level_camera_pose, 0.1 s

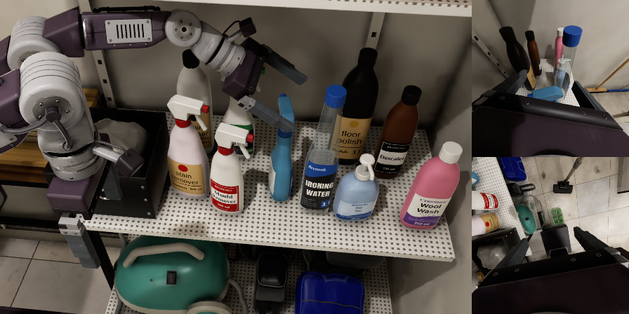R -202 597 395, 0 100 0, -10 0 -99, 110. L 113 630 708, 81 58 -10, -27 20 -94, 110. Camera 913, 0 75 66, 100 0 0
R450649349500600500490500401110 L528657427581558490473520406110

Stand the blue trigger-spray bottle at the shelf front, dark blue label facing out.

L529657430582556487471520406110
